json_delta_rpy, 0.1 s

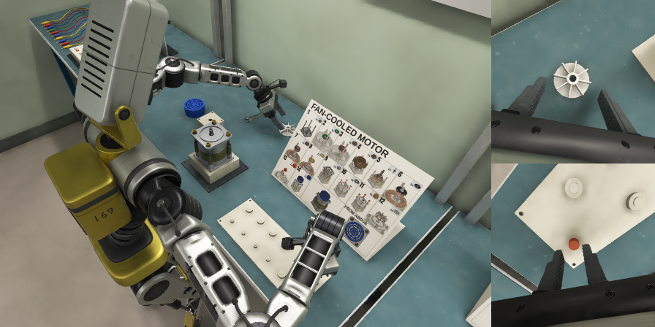R 298 -444 51, 0 0 -100, 47 88 0, 28. L 665 61 55, 38 -42 -82, -74 -67 0, 78. Base. Camera -79 -614 863, 43 53 -73, 77 -64 0

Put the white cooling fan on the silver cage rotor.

{"left": {"position": {"x": 0.6, "y": -0.4, "z": -1.8}, "rotation": {"roll": -1.2, "pitch": -1.0, "yaw": 0.0}}}
